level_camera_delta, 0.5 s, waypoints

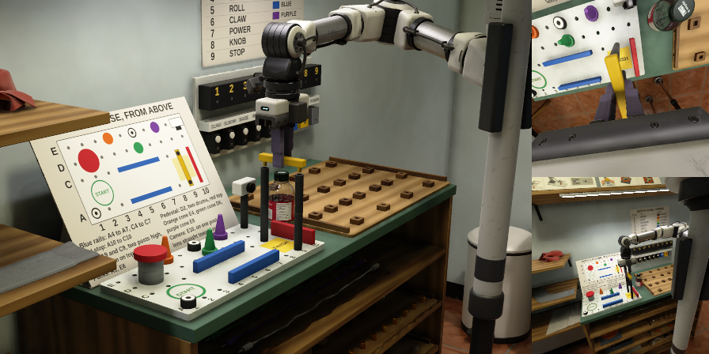R 34 381 1488, 0 100 -1, 58 0 81, 15. Base. Camera 568, 0 27 96, 100 -1 0

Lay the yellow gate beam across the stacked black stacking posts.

R500510500500500500485
